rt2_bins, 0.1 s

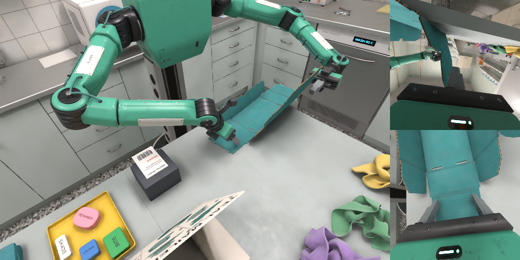R 535 -74 18, -7 49 -87, 99 15 0, 84. L 612 295 98, 18 -98 -8, 98 18 0, 0. Camera 997 -460 625, -64 35 -68, 55 83 -10

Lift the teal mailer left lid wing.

0 127 135 134 127 128 130 95 126 131 124 134 131 126 255
